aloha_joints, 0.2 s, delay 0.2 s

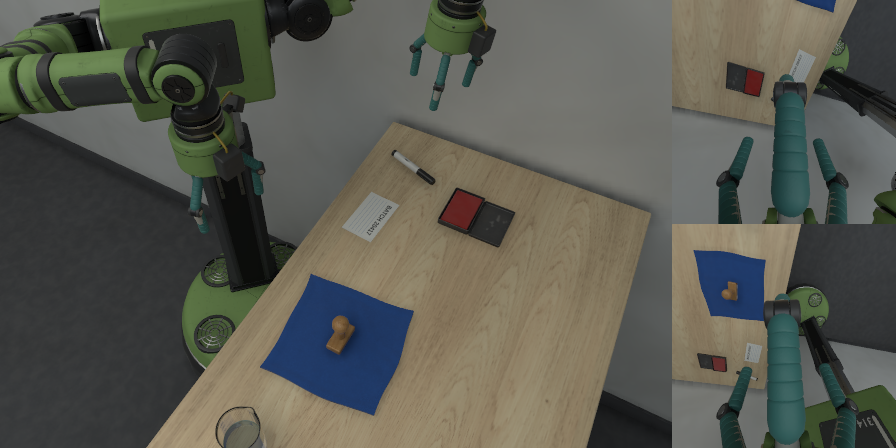R joints 115 14 -91 85 -67 97 -107, 449 -5 350, 0 0 -100, 0 -100 0, 102. L joints 9 117 11 109 127 -100 24, 328 382 384, -4 -7 -100, 1 -100 7, 91. Torso joints 853. Camera 1007 31 956, -61 15 -78, 26 97 -2
[0.149, 2.034, 0.196, 1.905, 2.210, -1.738, 0.413, 0.89, 1.999, 0.244, -1.587, 1.489, -1.162, 1.689, -1.876, 1.00, 0.853]

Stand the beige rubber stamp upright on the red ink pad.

[0.003, 1.718, 0.040, 1.800, 2.297, -1.650, 0.352, 0.79, 2.001, 0.247, -1.586, 1.495, -1.161, 1.689, -1.873, 1.00, 0.853]
